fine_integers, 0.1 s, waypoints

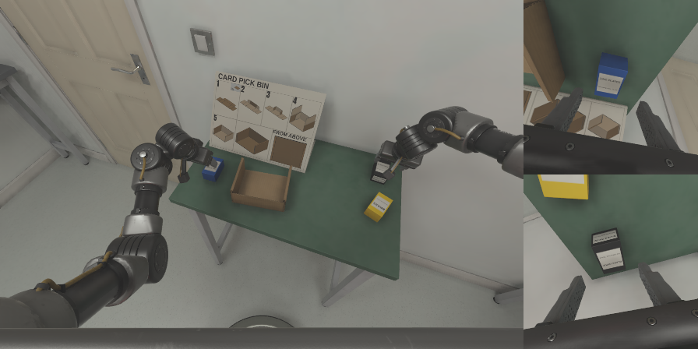R 647 -438 980, 39 -18 -90, 43 90 0, 74. L 657 201 979, 42 -12 -90, 31 95 2, 75. Base. Head 0 53. Camera 125 0 1619, 60 0 -80, 0 -100 0
64684,-43805,98012,5913,26346,-1285,7400,65736,20088,97897,4302,26561,-698,7473,0,0,0,-14,9313

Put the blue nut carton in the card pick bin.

64667,-43822,98010,5915,26344,-1279,7400,68779,18634,91539,4299,26568,-698,7473,-3,0,1,83,9281
